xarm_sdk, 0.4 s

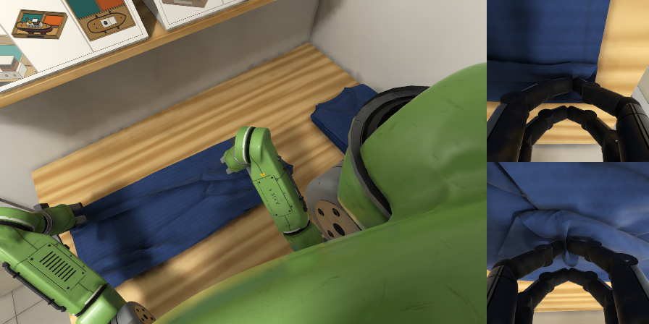R 397 -187 848, 38 0 -93, 0 100 0, 0, tips 18 -10 144, 18 6 143, -18 5 142, -18 -5 142. L 483 304 833, 37 0 -93, 1 100 0, 0, tips 18 9 145, 18 -2 142, -18 -5 143, -18 5 142. Base. Camera 86 -32 1510, 40 -24 -89, -51 -86 0
right.set_servo_cartesian([397.2, -186.7, 848.0, 179.9, 22.1, 179.9])
right.set_gripper_position(1)
right.move_thumb(17.9, -9.9, 144.2)
right.move_index(18.4, 6.2, 143.2)
right.move_middle(-18.4, 4.9, 142.3)
right.move_ring(-18.4, -4.7, 142.3)
left.set_servo_cartesian([482.6, 303.7, 833.1, 179.9, 21.9, 179.6])
left.set_gripper_position(0)
left.move_thumb(18.0, 9.2, 145.1)
left.move_index(18.4, -2.5, 141.6)
left.move_middle(-18.4, -4.9, 142.7)
left.move_ring(-18.4, 4.6, 142.5)
base.move(0.0, 0.0, 0.0)

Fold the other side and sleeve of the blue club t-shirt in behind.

right.set_servo_cartesian([396.6, -186.4, 846.7, 179.9, 22.1, 179.9])
right.set_gripper_position(0)
right.move_thumb(18.0, 13.2, 131.0)
right.move_index(18.4, -25.4, 122.3)
right.move_middle(-18.4, -24.1, 123.2)
right.move_ring(-18.4, 24.2, 123.2)
left.set_servo_cartesian([481.7, 303.6, 832.4, 179.9, 21.8, 179.6])
left.move_thumb(18.3, -15.7, 129.9)
left.move_index(18.4, 24.3, 123.2)
left.move_middle(-18.4, 25.1, 122.7)
left.move_ring(-18.4, -25.2, 122.5)
base.move(0.1, 0.0, 0.0)
